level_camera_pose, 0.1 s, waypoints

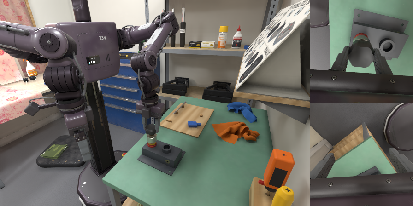R -228 314 378, 0 100 0, -50 0 87, 110. L -30 398 569, 0 100 0, 91 0 -42, 46. Camera 534, -2 44 90, 100 4 0
R443579345500600500450500587110 L493600392500600500591500458046

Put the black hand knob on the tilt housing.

R443579344500600500450500587110 L493599392500600500562500422036
